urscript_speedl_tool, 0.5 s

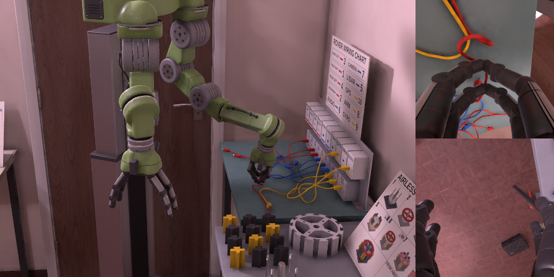R -153 622 1141, 0 100 0, 96 0 -29, 126, tips 18 -74 147, 18 74 147, -18 74 147, -18 -74 147. L 199 868 1817, -11 93 35, -95 -20 22, 0, tips 18 2 147, 18 -7 148, -18 -3 146, -18 4 146. Base. Camera 918, 0 37 93, 100 -1 0

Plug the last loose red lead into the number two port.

speedl(in_tool([0.000, -0.001, 0.000, 0.00, 0.00, 0.00]), a=5) # right
rq_move(0) # right
set_thumb([0.000, 0.000, 0.000]) # right
set_index([0.000, 0.000, 0.000]) # right
set_middle([0.000, 0.000, 0.000]) # right
set_ring([0.000, 0.000, 0.000]) # right
speedl(in_tool([0.039, -0.008, 0.009, 0.07, 0.06, -0.02]), a=5) # left
rq_move(255) # left
set_thumb([0.000, 0.000, 0.000]) # left
set_index([0.000, 0.000, 0.000]) # left
set_middle([0.000, 0.000, 0.000]) # left
set_ring([0.000, 0.000, 0.000]) # left
set_base([0.000, 0.000, 0.000])
